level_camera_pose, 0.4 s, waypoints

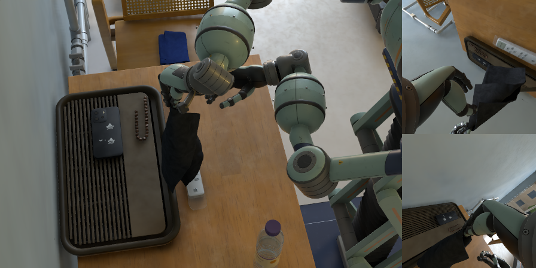R -64 1219 907, -5 100 5, -67 -7 74, 0, tips 15 42 126, 25 52 126, 7 52 126, -10 43 56. L 40 1312 979, -74 2 -68, 61 -41 -68, 39, tips 15 -20 124, 24 -74 125, 7 -74 125, -10 -40 66. Camera 1578, 0 83 56, 100 0 0
R484805477495600505433493574000t500500500i500500500m500500500r500500500 L510828495426502432561459432039t500500500i500500500m500500500r500500500

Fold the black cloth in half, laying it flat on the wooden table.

R484805473496600506435493576000t505542479i494480491m498481488 L508829495434501425569462439039t501500499i499500501
